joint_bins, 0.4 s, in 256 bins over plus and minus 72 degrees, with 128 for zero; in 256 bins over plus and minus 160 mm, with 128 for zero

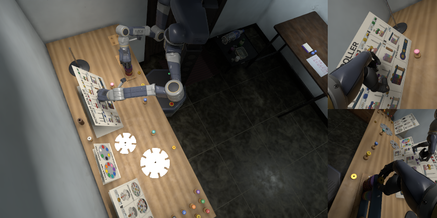R joints -63 30 33 89 17 -98 -60, 350 142 136, 0 0 -100, -11 99 0, 18, tips 15 30 124, 24 63 125, 6 64 126, -10 41 65, -21 39 59. L joints 83 89 -108 84 115 -40 -38, 481 421 174, -1 -2 -100, -91 42 0, 28, tips 16 -17 107, 16 -77 108, 6 -43 74, -10 -40 66, -21 -39 59. Torso joints 653. Base. Camera 304 948 1393, -14 -34 -93, -99 6 13

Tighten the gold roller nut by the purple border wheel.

98 114 132 147 81 156 220 6 128 131 127 128 127 128 128 126 127 128 128 126 128 128 126 128 128 128 128 128 128 128 75 128 128 128 128 128 128 128 128 128 128 128 128 128 128 128 129 128 128 128
